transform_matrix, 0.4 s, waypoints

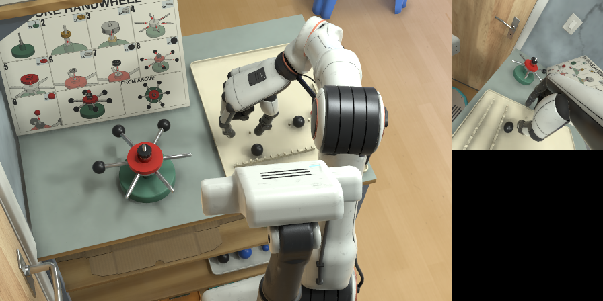R 511 -15 987, -2 4 -100, 16 99 3, 24, tips 22 35 177, 21 99 178, 9 61 105, -14 57 93, -30 56 85. Base. Camera -352 344 2333, 51 -19 -84, -30 -95 3
matrix: -0.986 0.164 -0.019 0.511 0.163 0.986 0.036 -0.015 0.025 0.032 -0.999 0.987; gripper: 0.024; thumb: 0.022 0.035 0.177; index: 0.021 0.099 0.178; middle: 0.009 0.061 0.105; ring: -0.014 0.057 0.093; little: -0.030 0.056 0.085
base: 0.000 0.000 0.000

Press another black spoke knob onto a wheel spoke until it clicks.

matrix: -0.994 0.112 -0.004 0.495 0.112 0.994 0.003 -0.042 0.004 0.003 -1.000 0.955; index: 0.021 0.098 0.178; middle: 0.009 0.062 0.105
